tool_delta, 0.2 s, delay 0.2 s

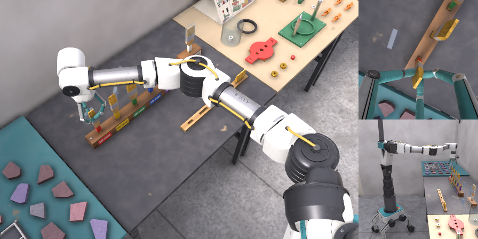R -315 1025 661, 0 100 1, 71 1 -70, 5, tips 0 -10 197, 3 7 196, -4 7 197. Base. Camera 1188, 0 84 54, 100 0 0

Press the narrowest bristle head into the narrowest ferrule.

R501500497499501500548t500535484i465474477m537474476 B500500500
